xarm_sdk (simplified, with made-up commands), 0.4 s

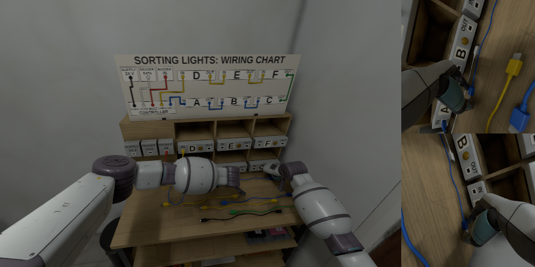R 819 -447 24, 30 -45 -84, 84 55 1, 16, tips 21 32 154, 23 84 155, 8 54 93. L 773 -72 23, 17 51 -84, -95 31 0, 16, tips 21 -33 153, 23 -84 155, 9 -54 92. Base. Head 0 29. Camera 157 0 695, 88 0 -48, 0 -100 0
right.set_servo_cartesian([819.2, -447.1, 23.8, 179.5, 32.4, 122.8])
right.set_gripper_position(114)
right.move_thumb(21.2, 32.5, 153.6)
right.move_index(22.9, 83.5, 154.8)
right.move_middle(8.3, 54.3, 93.3)
left.set_servo_cartesian([772.6, -72.3, 23.5, -179.8, 32.5, -108.2])
left.set_gripper_position(114)
left.move_thumb(21.1, -32.7, 153.1)
left.move_index(22.6, -83.8, 155.0)
left.move_middle(8.8, -54.3, 92.4)
base.move(0.0, 0.0, 0.0)
head.move(-0.1, 28.7)

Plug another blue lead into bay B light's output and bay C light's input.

right.set_servo_cartesian([812.0, -444.7, 23.3, 179.7, 30.5, 114.0])
right.set_gripper_position(116)
right.move_thumb(21.4, 32.3, 153.6)
right.move_index(22.2, 83.3, 154.8)
right.move_middle(7.9, 54.5, 92.9)
left.set_servo_cartesian([766.9, -77.5, 22.1, -180.0, 30.9, -99.6])
left.set_gripper_position(113)
left.move_thumb(21.1, -32.8, 153.1)
left.move_index(22.5, -83.7, 154.9)
left.move_middle(8.8, -54.2, 92.2)
base.move(0.0, -0.1, 0.0)
